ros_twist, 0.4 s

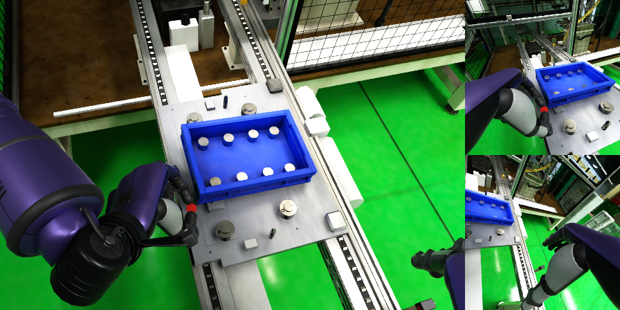R 596 -490 283, 0 0 -100, 100 0 0, 168, tips 26 -18 216, 37 182 218, 7 183 219, -22 184 213, -49 181 180. L 655 -59 75, 35 -35 -87, -72 -70 -1, 6, tips 29 -58 195, 31 -102 198, 11 -78 113, -18 -73 101, -38 -72 92. Camera 382 -254 864, 48 20 -85, 48 -88 7

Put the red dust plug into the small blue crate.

right_twist: {linear: {x: 0.000, y: 0.000, z: 0.000}, angular: {x: 0.00, y: 0.00, z: 0.00}}
right_gripper: {position: 0.168}
right_thumb: {thumb_x: 0.000, thumb_y: 0.000, thumb_z: 0.000}
right_index: {index_x: 0.000, index_y: 0.000, index_z: 0.000}
right_middle: {middle_x: 0.000, middle_y: 0.000, middle_z: 0.000}
right_ring: {ring_x: 0.000, ring_y: 0.000, ring_z: 0.000}
right_little: {little_x: 0.000, little_y: 0.000, little_z: 0.000}
left_twist: {linear: {x: 0.007, y: -0.005, z: 0.106}, angular: {x: 0.09, y: 0.07, z: -0.43}}
left_gripper: {position: 0.000}
left_thumb: {thumb_x: 0.000, thumb_y: 0.000, thumb_z: 0.000}
left_index: {index_x: 0.000, index_y: 0.000, index_z: 0.000}
left_middle: {middle_x: 0.000, middle_y: 0.000, middle_z: 0.000}
left_ring: {ring_x: 0.000, ring_y: 0.000, ring_z: 0.000}
left_little: {little_x: 0.000, little_y: 0.000, little_z: 0.000}
